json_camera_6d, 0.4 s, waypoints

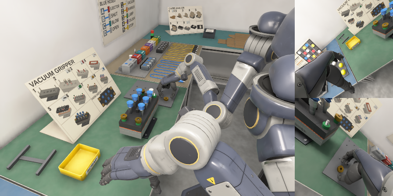R 105 -15 1008, 0 82 58, -96 -16 22, 38, tips 15 19 125, 24 73 125, 6 73 126, -10 40 66, -22 39 59. L -31 195 439, 0 82 58, 92 23 -32, 96, tips 15 12 123, 21 -106 124, 4 -106 125, -13 -107 122, -28 -104 102. Base. Camera 1411, 0 -82 -57
{"right": {"position": [0.105, -0.015, 1.008], "rotation": [-0.273, 0.553, -0.787, -0.962, -0.158, 0.222], "gripper": 0.038, "thumb": [0.015, 0.019, 0.125], "index": [0.024, 0.073, 0.125], "middle": [0.006, 0.073, 0.126], "ring": [-0.010, 0.040, 0.066], "little": [-0.022, 0.039, 0.059]}, "left": {"position": [-0.031, 0.195, 0.439], "rotation": [0.395, -0.528, 0.752, 0.919, 0.228, -0.323], "gripper": 0.096, "thumb": [0.015, 0.012, 0.123], "index": [0.021, -0.106, 0.124], "middle": [0.004, -0.106, 0.125], "ring": [-0.013, -0.107, 0.122], "little": [-0.028, -0.104, 0.102]}, "base": [0.000, 0.000, 0.000]}

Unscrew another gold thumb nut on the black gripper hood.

{"right": {"position": [0.074, -0.080, 0.938], "rotation": [-0.590, 0.462, -0.662, -0.807, -0.344, 0.480], "gripper": 0.037, "thumb": [0.015, 0.021, 0.125], "index": [0.023, 0.073, 0.125], "middle": [0.006, 0.073, 0.125], "ring": [-0.010, 0.040, 0.066], "little": [-0.021, 0.039, 0.060]}, "left": {"position": [-0.031, 0.195, 0.439], "rotation": [0.395, -0.528, 0.751, 0.919, 0.227, -0.323], "gripper": 0.096, "thumb": [0.015, 0.012, 0.123], "index": [0.021, -0.106, 0.124], "middle": [0.004, -0.106, 0.125], "ring": [-0.013, -0.107, 0.122], "little": [-0.028, -0.104, 0.102]}, "base": [0.000, 0.000, 0.000]}
